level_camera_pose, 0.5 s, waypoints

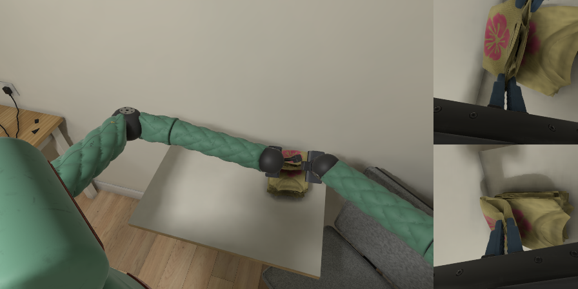R 310 894 708, -3 77 64, -15 63 -76, 7. L 197 894 732, 25 77 59, -14 63 -76, 6. Base. Camera 1017, -3 73 68, 100 4 0
R577723427497577564485563424007 L549723433525577559486563424006 B500500500

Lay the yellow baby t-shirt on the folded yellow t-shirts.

R577729423498573569485568428004 L548729428526573563486568428000
